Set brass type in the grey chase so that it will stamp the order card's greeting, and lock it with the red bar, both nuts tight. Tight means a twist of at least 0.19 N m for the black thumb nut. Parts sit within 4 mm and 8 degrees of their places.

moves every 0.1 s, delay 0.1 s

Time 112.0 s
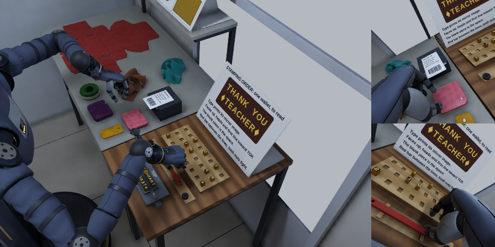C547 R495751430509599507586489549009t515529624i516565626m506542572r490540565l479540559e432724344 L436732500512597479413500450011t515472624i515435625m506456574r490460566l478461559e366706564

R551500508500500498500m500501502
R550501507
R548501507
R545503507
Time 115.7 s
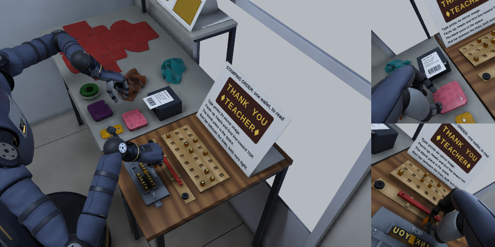C547 R471748430512599507586486549003t515533624i517558626m507545563r490542556l478542551e428724339 L436732500512597479413500450011t515472624i515435625m506456574r490460566l478461559e366706564

R461509495
R477513496
R492515497
R499510498
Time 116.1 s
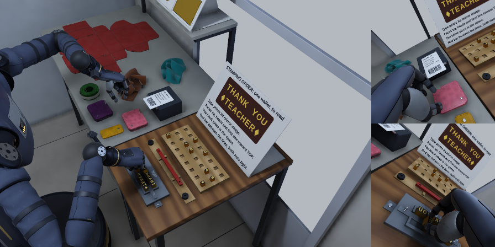C547 R457753428511599507586487549003t515533624i517558626m507545563r490542556l478542551e423724334 L436732500512597479413500450011t515472624i515435625m506456574r490460566l478461559e366706564

R500504499
hold
hold
R500502500499502501500
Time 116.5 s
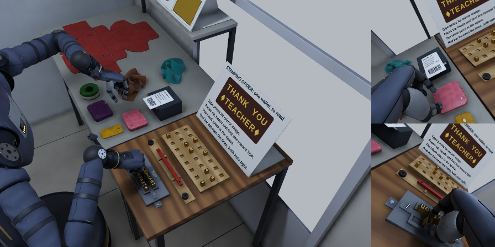C547 R457755428511599507586487549003t515533624i517558626m507545563r490542556l478542551e422725333 L436732500512597479413500450011t515472624i515435625m506456574r490460566l478461559e366706564

R500504499499503502500
R500504499499502501500
R499503499
R499503499
